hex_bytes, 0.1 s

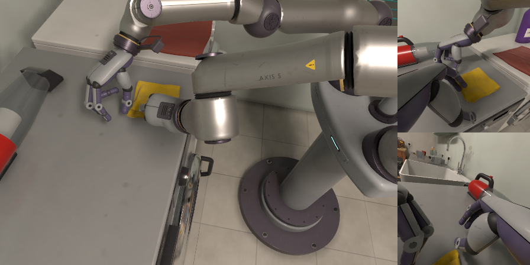R -181 533 415, 6 92 -38, -81 -18 -56, 30, tips 16 28 137, 25 75 138, 6 75 137, -11 30 88. L -38 524 410, 12 87 48, 96 1 -26, 60, tips 16 -13 137, 26 -90 138, 5 -89 138, -11 -31 88. Camera 574, 4 83 56, 100 -5 0

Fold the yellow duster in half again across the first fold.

7FE80A7F4800800800B66800800800800800800800800800800800800800800800800800800700800800800800800800800800800800800800
